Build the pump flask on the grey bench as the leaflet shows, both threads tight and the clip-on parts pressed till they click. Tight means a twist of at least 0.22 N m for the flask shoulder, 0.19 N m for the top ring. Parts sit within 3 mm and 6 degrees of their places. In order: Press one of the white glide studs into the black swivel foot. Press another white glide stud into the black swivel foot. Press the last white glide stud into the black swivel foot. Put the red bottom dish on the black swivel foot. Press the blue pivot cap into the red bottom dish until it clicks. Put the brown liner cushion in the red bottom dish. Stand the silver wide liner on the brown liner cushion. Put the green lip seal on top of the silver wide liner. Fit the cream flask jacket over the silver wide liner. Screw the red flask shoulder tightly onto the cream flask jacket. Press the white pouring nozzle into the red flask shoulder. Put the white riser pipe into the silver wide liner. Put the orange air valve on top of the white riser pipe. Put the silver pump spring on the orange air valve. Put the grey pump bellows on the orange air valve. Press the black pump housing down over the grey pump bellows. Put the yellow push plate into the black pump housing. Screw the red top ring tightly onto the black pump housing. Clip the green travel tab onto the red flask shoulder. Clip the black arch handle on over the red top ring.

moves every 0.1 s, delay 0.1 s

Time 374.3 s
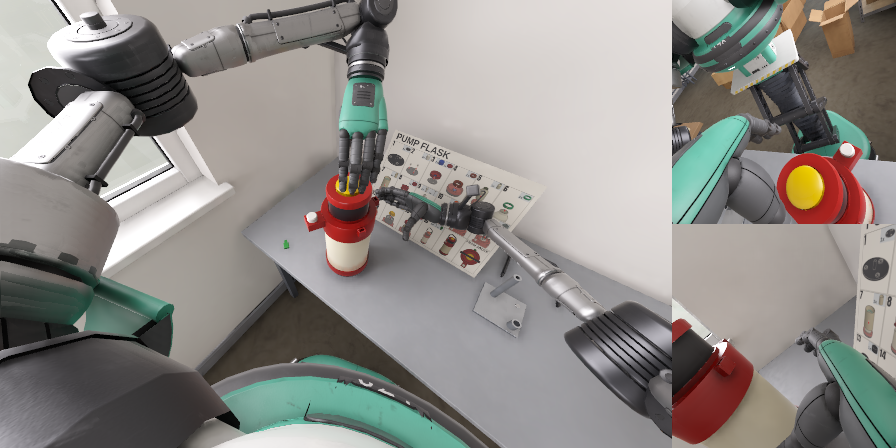C552 R530616351408526470469500595096t515464606i521630607m504630608r487631604l469624585e587577264 L503567343492600499503501600096t515520618i521388622m504386621r488385617l472388597e443524324 E519548

Lt499500500
hold
hold
R499500500
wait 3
Lm500501500
Lt500498501i499499499m500517502r499508502l500502501
Lt500495503i497502501m500547492r500542499l500518508
Lt500493504i496505502m501560469r501569474l504556503
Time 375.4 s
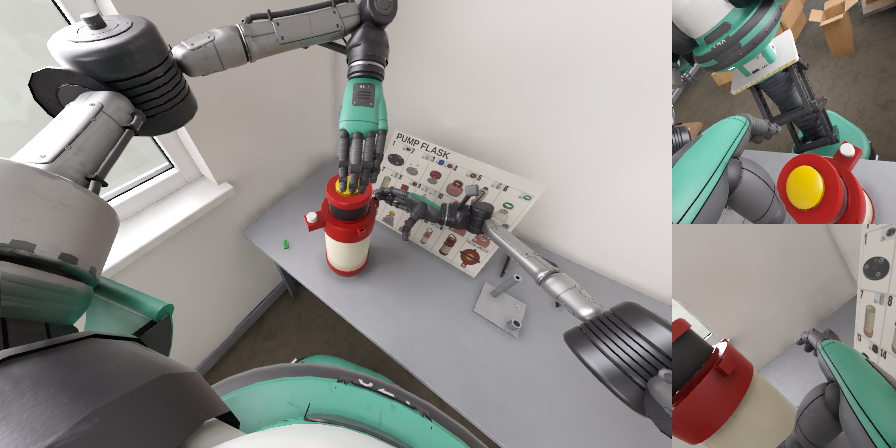C552 R529616351408526470469500595096t515464606i521630607m503630608r487631604l469624585e587577264 L503567343492600499503501600096t515519619i520390622m504398622r487392619l472390598e443524324 E519548

Lt500494503i496504501m502547456r502559455l507568475
Lt500496502m502522466r501528454l505545457
Lm501506484r501506475l502515463
Lm500501494r501500491l501501486
Lr501499497
